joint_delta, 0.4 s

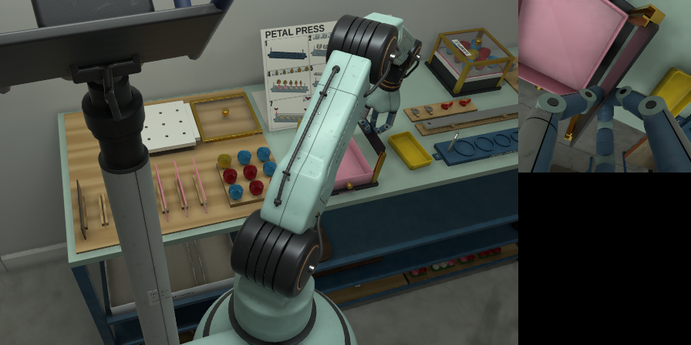R joints 50 43 77 9 57 37, 375 -451 137, 0 3 -100, -2 -100 -3, 0, tips 0 -9 146, 4 4 145, -6 4 145. Torso joints 272. Base. Camera -405 216 1030, 60 -27 -75, -33 -94 7

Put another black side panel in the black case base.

R499508503501488499519t500521487i478486481m524486481 B500500500
